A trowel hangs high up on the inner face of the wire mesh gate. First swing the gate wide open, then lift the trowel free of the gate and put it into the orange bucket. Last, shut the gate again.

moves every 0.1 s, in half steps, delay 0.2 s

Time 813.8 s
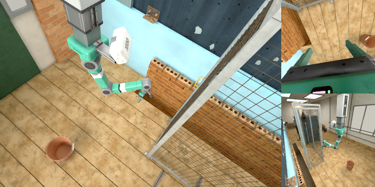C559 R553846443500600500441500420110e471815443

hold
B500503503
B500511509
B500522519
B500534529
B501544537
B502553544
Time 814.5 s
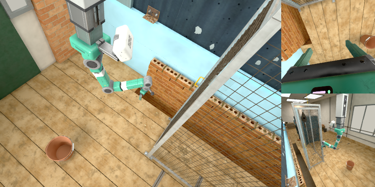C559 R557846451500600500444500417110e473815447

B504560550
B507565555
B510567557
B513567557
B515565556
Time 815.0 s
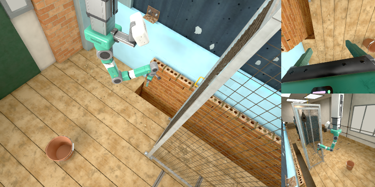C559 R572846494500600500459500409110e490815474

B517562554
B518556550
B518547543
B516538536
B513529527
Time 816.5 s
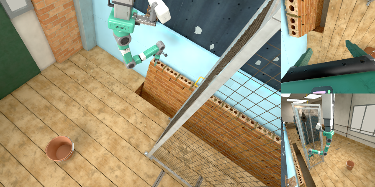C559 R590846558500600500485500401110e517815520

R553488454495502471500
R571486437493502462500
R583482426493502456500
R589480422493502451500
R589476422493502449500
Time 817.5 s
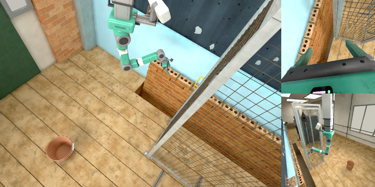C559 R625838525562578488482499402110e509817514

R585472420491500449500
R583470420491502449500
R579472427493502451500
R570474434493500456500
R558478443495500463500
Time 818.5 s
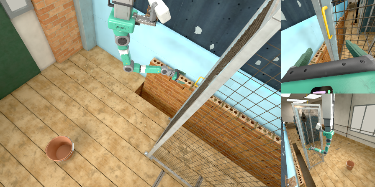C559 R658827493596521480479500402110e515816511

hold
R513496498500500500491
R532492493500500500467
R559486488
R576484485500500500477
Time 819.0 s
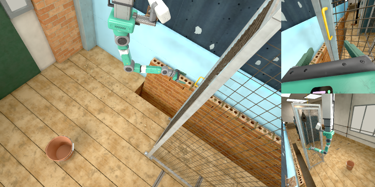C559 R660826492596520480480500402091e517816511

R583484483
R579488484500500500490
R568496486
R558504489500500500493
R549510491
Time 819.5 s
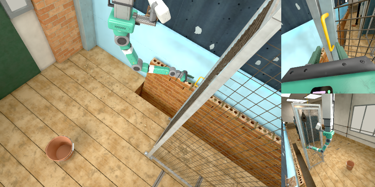C559 R679823488596519480480500402048e535809510

R543510491501500503497
R532506493
R520504496500500500500
R511504499
R504502501
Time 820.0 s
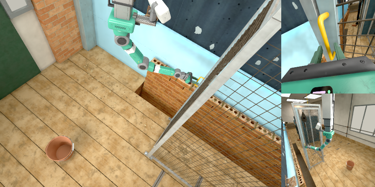C559 R691824486596520480480500402038e549801509

hold
R498500499500500500462
R500500500
hold
hold
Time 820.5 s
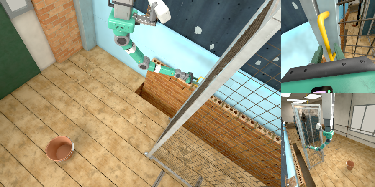C559 R691825486596520480480500402026e550800510

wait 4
B500499500
B499498501
B498498502
B498497503
B498495505
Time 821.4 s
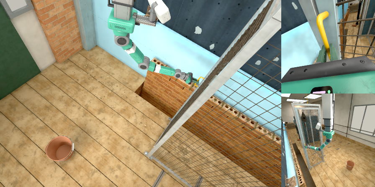C559 R691825485596519480480500402012e550800509

B497494506
B496493507
B496492507
B496492508
B495491508
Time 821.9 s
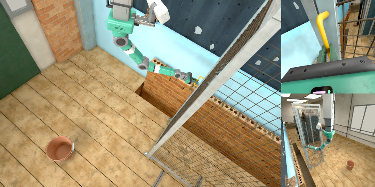C559 R690825486596519482481500402012e549800508

B495491509
B495491509
B495491509
B495491508
B495491508
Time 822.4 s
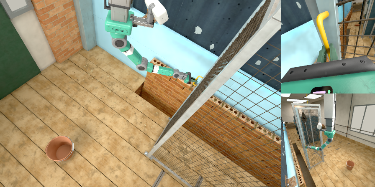C559 R687825488597519485484500401012e545800506

B495492508
B495493507
B496494506
B497495505
B498496504
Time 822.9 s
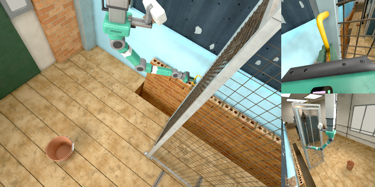C559 R684825490597519488487500401012e542800503

B498497503
B498498502
hold
B500499501
B499498502
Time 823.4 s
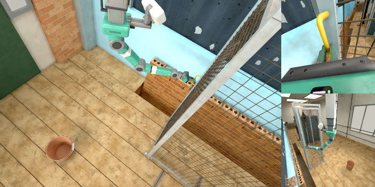C559 R683825491597519489489500401012e541800502

B498497503
B497496504
B497495505
B496493506
B495492507
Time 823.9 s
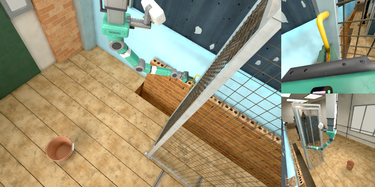C559 R682825491598519490489500401012e540800501

B494492508
B494492509
B495492509
B495491509
B494491508
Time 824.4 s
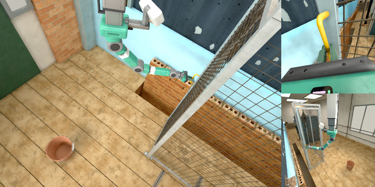C559 R679825493598519493492500400012e537800499

B493492508
B494492508
B495492508
B495493507
B495494506
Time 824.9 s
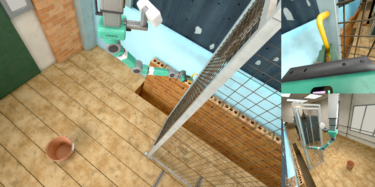C559 R676825494598519496495500400012e533800496

B496495505
B497496504
B498498503
hold
B500499501
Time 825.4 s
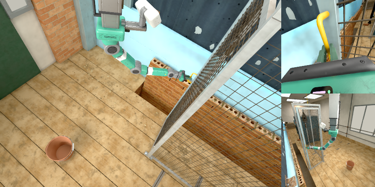C559 R674825495598519498497500400012e531800494

hold
B498498502
B497497504
B496495505
B496494506
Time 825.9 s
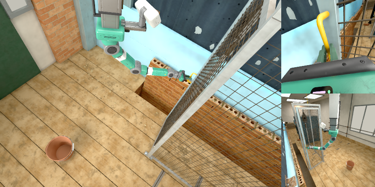C559 R674825496598519498498500400012e531800494

B495493507
B494493507
B494493508
B494492508
B493492509
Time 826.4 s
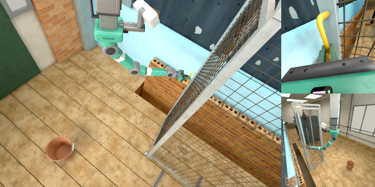C559 R671825497598519500500500400012e528800492

B493492509
B493492509
B494492508
B494493508
B494494507
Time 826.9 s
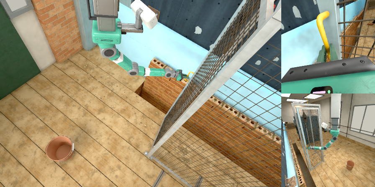C559 R667825499598519504504500400012e524800489

B495494506
B496495505
B496496504
B497497503
hold
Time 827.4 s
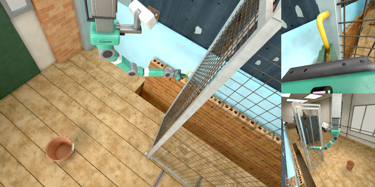C559 R664825500598519506506500400012e522800487

B500499501
B499499501
B498499502
B497497503
B497496505
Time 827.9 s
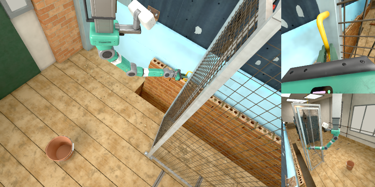C559 R663825500598519507507500400012e521800486

B495495506
B494494507
B494493507
B494493508
B493493508
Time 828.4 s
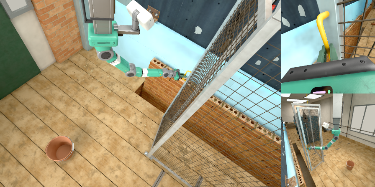C559 R660825501598520508509500400012e519800484

B492493509
B492493509
B493492509
B493493508
B493494508
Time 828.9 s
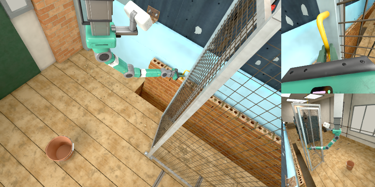C559 R656825503597520512512500401012e515800482

B494494507
B495494506
B495496505
B496497505
B497497503
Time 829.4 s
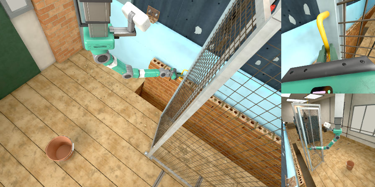C559 R653825504597520514514500401012e512800479

B499498502
B498498503
B490492511
B479481523
B470473533
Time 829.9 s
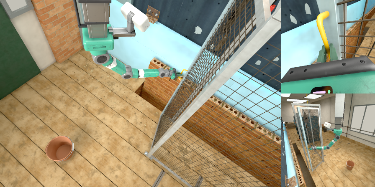C559 R651825505597520515515500401012e510800478

B469474534
B476481525
B489491513
B492494508
B485489513
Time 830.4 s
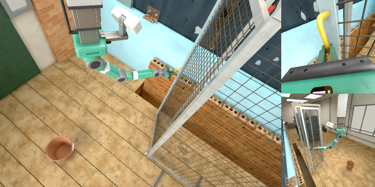C559 R634825508595520524525500403012e498800469

B472480523
B461472533
B453468539
B448467541
B449470539
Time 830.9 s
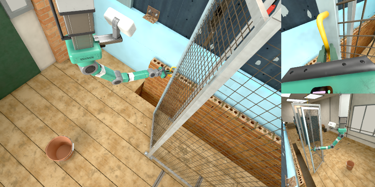C559 R621825510593520532532500405012e489800461

B454474535
B464481528
B475488519
B488495509
B492496506
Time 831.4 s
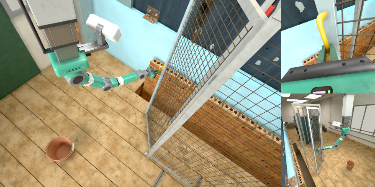C559 R593825509588520543544500410012e468800444

B483492510
B467486518
B454480525
B447478528
B445479529
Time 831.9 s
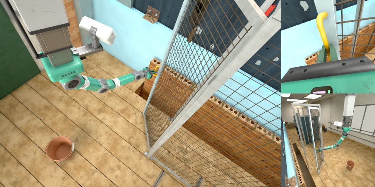C559 R582825508586520547547500412012e460800437

B450481526
B460486521
B473492514
R491500520500498500500 B488496506
B491497504
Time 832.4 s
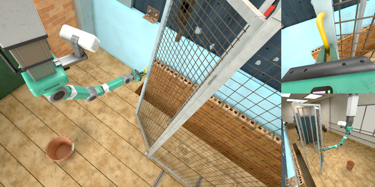C559 R556825499582520554555500417012e440800418

B480494506
B464489511
B451486515
B445485517
B445485517
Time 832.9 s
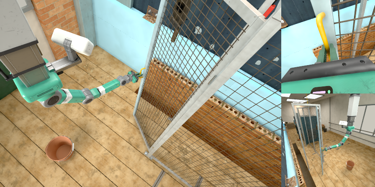C559 R546825495580520556558500418012e433800411

B450488515
B461491512
B476494508
B489498504
B489498502
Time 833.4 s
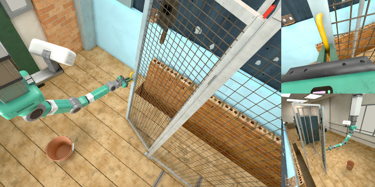C559 R523825480577520560561500421012e414800390

B476495502
B460492504
B448489506
B444488507
B445489506
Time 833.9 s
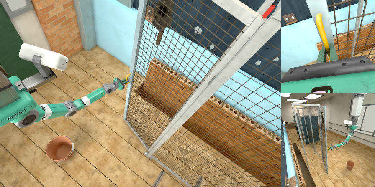C559 R514825473576520561563500422012e407800382

B452491505
B465493504
B482496503
B490498500
B484498498
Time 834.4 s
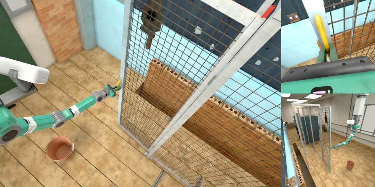C559 R498825454576520562564500423012e391800361

B468495496
B454491495
B447489494
B448490494
B458492495
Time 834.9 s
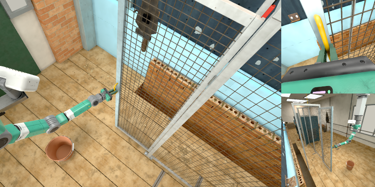C559 R490825443576520562564500423012e384799351

B473495497
hold
hold
hold
hold
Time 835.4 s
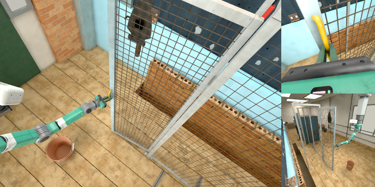C559 R482825427577520561562500422012e373800334

hold
hold
R497500503500500500524
hold
hold
hold
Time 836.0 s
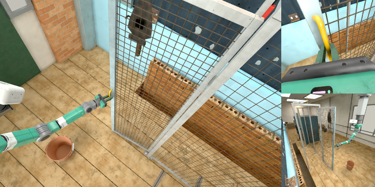C559 R482825429577519561562500422028e373799336

R497500497500500500481
R487498487
R472494476500500500509
R455482462
R443468454500500500532
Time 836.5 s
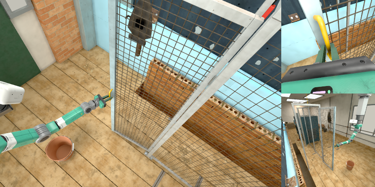C559 R480824427577520561562500422017e372801334

R439456449
R440446451502500501505
R442440452
R447442455501500498503
R459454465
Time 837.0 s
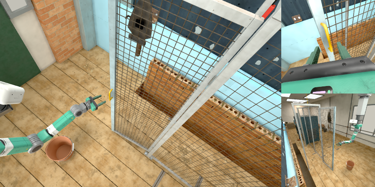C559 R465814415576520561562501422057e360811320

R472468476
hold
R497496497
R502498501
hold
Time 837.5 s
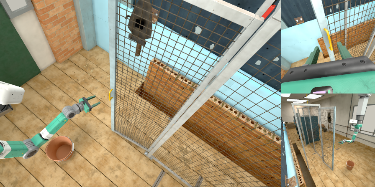C559 R457806409577520561562500422060e354815312

hold
R504492499503500499500
R513478498508500496500
R525456495513502492500
R535434490519502487500
R544414481526502483500
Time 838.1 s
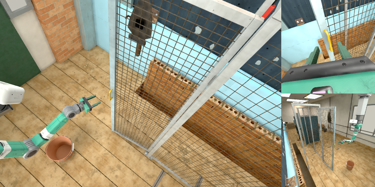C559 R458804409577517562562501422060e354815312

R554390469533504477500
R560368457538508473500
R563348436544510468500e525488525
R563330409550514462500
R555316381557518455500
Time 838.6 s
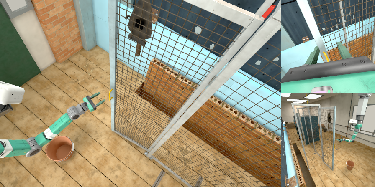C559 R470779402580489560560510421060e359813315

R546302347563522449500
R529292314569528445500
R499282283577532439500
R459278264582530430500
R418292267582526424500e565432565
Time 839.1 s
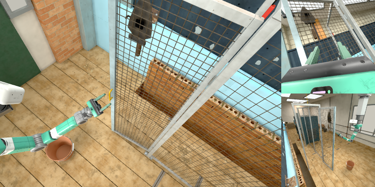C559 R482731369571434527554526420060e369808322

R389316298575518424500e557416582
R371350340563508428500e545404595
R367380366554502431500e531396598
R371410386546502437500e519390597
R375436398538502441500e508382591
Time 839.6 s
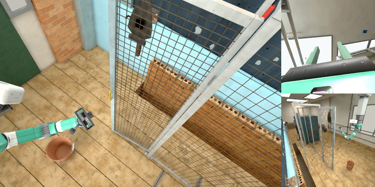C559 R460681316516408463563538433060e384790340

R384460405533504445500e497376585
R393478417529504450500e489370579
R405494429525506456500e479370571
R418506442519506462500e475370557
R433514453514506471500e468372546
